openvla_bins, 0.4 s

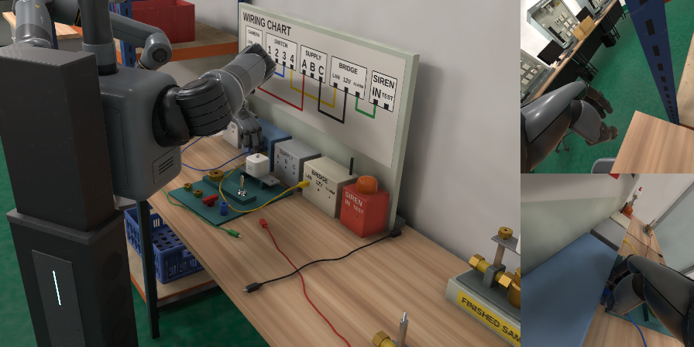R -22 -78 1682, 8 87 49, 53 38 -76, 8, tips 15 36 122, 25 61 125, 6 60 124, -13 40 61. L -397 -193 1634, -2 90 45, 100 4 -4, 26, tips 17 -26 124, 25 -68 125, 6 -68 125, -13 -40 66. Base. Camera 747, 2 -89 -45

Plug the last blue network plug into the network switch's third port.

122 131 124 126 126 128 0 123 98 144 130 147 136 128 145 136 128 128 129 128 128 128 128 128 128 68 128 128 128 128 128 128 128 128 128 128 128 128 128 128 128
